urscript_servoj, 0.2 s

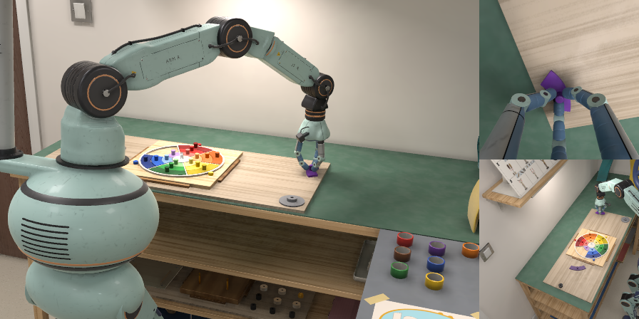R joints 37 64 53 6 56 -86, 510 -404 31, 0 0 -100, 69 72 0, 13, tips 0 -14 147, 13 7 147, -12 7 147. Torso joints 266. Base. Camera -1238 -747 734, 89 29 -36, 32 -95 2
servoj([0.6380, 1.1248, 0.9243, 0.1040, 0.9799, -1.4986])
rq_move(232)
set_thumb([0.000, -0.014, 0.147])
set_index([0.013, 0.007, 0.147])
set_middle([-0.012, 0.007, 0.147])
set_torso([0.266])
set_base([0.000, 0.000, 0.0000])

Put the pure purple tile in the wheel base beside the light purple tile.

servoj([0.6379, 1.1252, 0.9235, 0.1040, 0.9801, -1.4986])
rq_move(255)
set_thumb([0.000, -0.011, 0.147])
set_index([0.009, 0.005, 0.147])
set_middle([-0.009, 0.005, 0.147])
